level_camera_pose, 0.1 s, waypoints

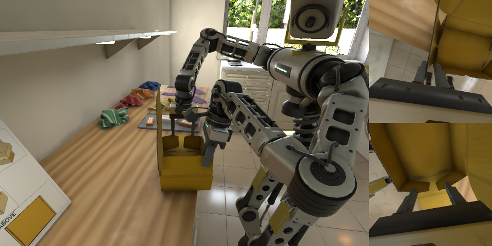R 3 404 820, 0 100 0, -100 0 -4, 70. L 71 355 548, -20 98 1, -3 -1 100, 22. Base. Camera 487, 1 40 92, 100 -2 0
R501601455500600500400500496070 L518589387480598501497499600022 B500500500

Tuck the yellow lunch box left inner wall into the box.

R501603455501600500400501496071 L517587389480598500498499600044
